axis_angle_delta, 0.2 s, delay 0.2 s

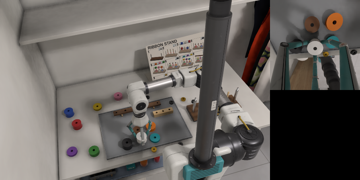R 388 122 48, 0 0 -100, -58 -81 0, 49, tips 0 -30 198, 27 16 199, -27 16 199. Base. Camera -339 273 1133, 70 -13 -70, -25 -97 -7

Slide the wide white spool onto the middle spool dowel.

position: 1.1 -8.3 5.6; rotation: -0.57 0.62 0.54 0.1; gripper: 3.4; thumb: 0.0 1.9 -0.5; index: -2.7 -1.6 -0.9; middle: 2.7 -1.6 -0.9
